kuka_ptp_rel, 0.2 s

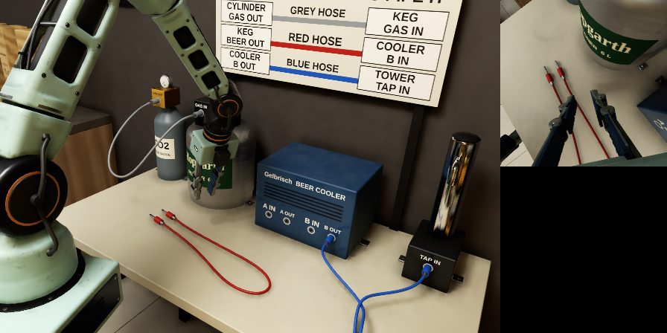R joints 15 29 -7 114 42 36 -105, 510 -82 883, 24 27 -93, 76 -65 1, 31. Torso joints 331. Base. Camera -338 -428 1358, 88 24 -41, 27 -96 3

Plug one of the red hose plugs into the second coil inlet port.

PTP_REL {A1 -4.16, A2 0.56, A3 2.74, A4 -0.68, A5 -1.93, A6 -0.63, A7 1.00}
